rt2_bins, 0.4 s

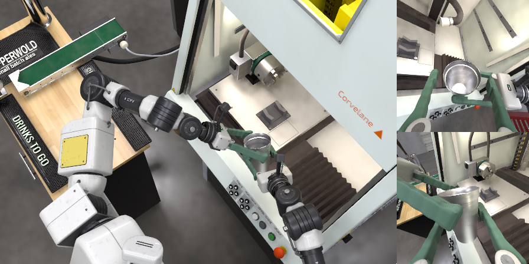R 618 136 396, 27 81 -52, 95 -32 -1, 71. L 616 154 433, 67 -55 -50, -27 -81 52, 124. Camera 153 -231 1776, 23 36 -90, 81 -58 -2

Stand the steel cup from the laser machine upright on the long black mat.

0 128 128 128 128 128 128 128 134 123 122 127 127 129 98
